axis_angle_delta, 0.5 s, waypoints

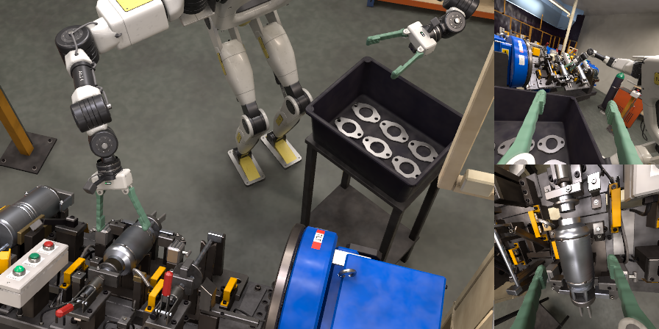R 593 -772 989, 56 -18 -81, -57 -79 -22, 124. L 516 134 1100, -2 -100 -7, -99 1 15, 124. Camera 1472 -811 2466, -50 24 -83, 48 88 -3

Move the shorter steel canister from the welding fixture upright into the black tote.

right position: 4.1 -1.2 -6.0; rotation: 0.02 -0.68 -0.74 0.7
left position: 0.0 0.0 0.0
